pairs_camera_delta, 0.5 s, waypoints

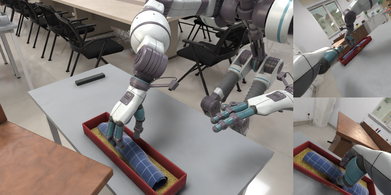R -57 132 723, 2 84 55, -74 38 -55, 40, tips 21 28 153, 30 88 155, 6 88 154. L 289 112 680, -34 85 40, 88 14 45, 35, tips 73 -128 92, 38 -177 120, 6 -189 126. Base. Camera 1363, -2 -84 -55

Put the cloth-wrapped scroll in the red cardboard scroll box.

R: position x=+0 y=-25 z=-16 grip=+1 thumb thumb_x=+0 thumb_y=+0 thumb_z=+0 index index_x=+0 index_y=+0 index_z=+0 middle middle_x=+0 middle_y=+0 middle_z=+0 | L: position x=+0 y=+0 z=+0 grip=-1 thumb thumb_x=+0 thumb_y=+0 thumb_z=+0 index index_x=+0 index_y=+1 index_z=+1 middle middle_x=+0 middle_y=+0 middle_z=+1 | base forward=+0 left=+0 turn_left=+0.0
